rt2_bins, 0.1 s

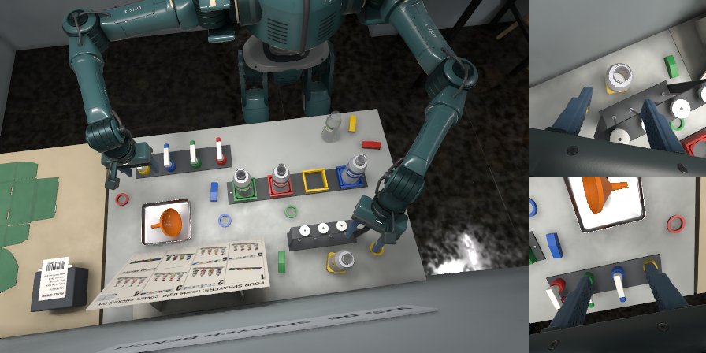R 393 -479 215, 0 0 -100, 0 -100 0, 65. L 663 80 229, 37 -24 -90, -59 -81 -3, 61. Base. Camera 749 -167 1021, -34 3 -94, 13 99 -1

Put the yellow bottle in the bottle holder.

0 129 116 119 128 128 128 104 131 126 126 124 127 130 126 128 128 128
